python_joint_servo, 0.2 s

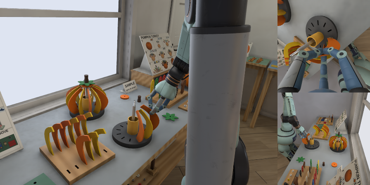R joints 56 12 118 41 55 99, 303 -265 143, 33 27 -90, -94 8 -32, 1, tips 0 -9 145, 6 1 144, -10 6 147. Torso joints 260. Base. Camera -90 413 564, 53 -75 -40, -80 -60 8
arm.servo_j([0.971, 0.213, 2.063, 0.712, 0.958, 1.736])
arm.gripper.move(0.001)
arm.move_thumb(0.000, -0.009, 0.145)
arm.move_index(0.006, 0.001, 0.144)
arm.move_middle(-0.010, 0.006, 0.147)
torso.move(0.260)
base.move(0.000, 0.000, 0.000)

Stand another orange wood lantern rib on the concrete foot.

arm.servo_j([0.965, 0.221, 2.064, 0.713, 0.946, 1.735])
arm.gripper.move(0.000)
arm.move_thumb(0.000, 0.002, 0.139)
arm.move_index(-0.008, -0.005, 0.135)
arm.move_middle(0.009, -0.006, 0.134)
